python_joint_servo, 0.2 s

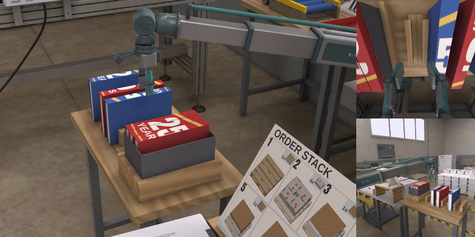R joints 21 99 206 201 0 -99 -21, 847 -311 226, 0 0 -100, 0 -100 0, 48. Torso joints 614. Camera 1401 1028 935, -39 -78 -50, -90 45 1
arm.servo_j([0.373, 1.734, 0.206, 0.201, 0.002, -1.731, -0.371])
arm.gripper.move(0.048)
torso.move(0.614)

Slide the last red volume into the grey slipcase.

arm.servo_j([0.449, 1.728, 0.220, 0.215, -0.001, -1.723, -0.448])
